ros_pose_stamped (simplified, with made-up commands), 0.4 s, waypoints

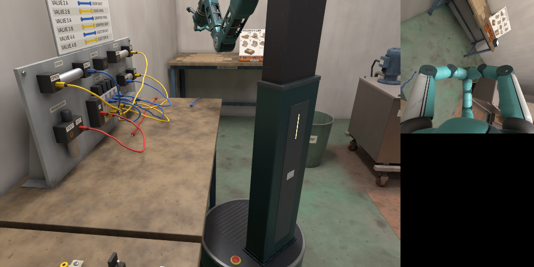R 631 -231 1180, 51 -67 -54, -53 -73 42, 2, tips 0 -10 134, 8 4 133, -7 4 133. Base. Camera -690 864 1290, 71 -56 -42, -62 -78 -2
pose: {position: {x: 0.6309, y: -0.2315, z: 1.1798}, orientation: {x: 0.858, y: -0.176, z: 0.361, w: 0.319}}
gripper: {position: 0.0015}
thumb: {thumb_x: 0.0000, thumb_y: -0.0098, thumb_z: 0.1340}
index: {index_x: 0.0077, index_y: 0.0044, index_z: 0.1335}
middle: {middle_x: -0.0073, middle_y: 0.0042, middle_z: 0.1329}
base: {forward: 0.0000, left: 0.0000, turn_left: 0.000}

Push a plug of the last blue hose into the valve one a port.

pose: {position: {x: 0.6335, y: -0.2294, z: 1.1842}, orientation: {x: 0.858, y: -0.173, z: 0.364, w: 0.319}}
gripper: {position: 0.0031}
thumb: {thumb_x: 0.0000, thumb_y: -0.0117, thumb_z: 0.1361}
index: {index_x: 0.0094, index_y: 0.0059, index_z: 0.1357}
middle: {middle_x: -0.0096, middle_y: 0.0060, middle_z: 0.1363}
base: {forward: -0.0001, left: 0.0000, turn_left: 0.000}
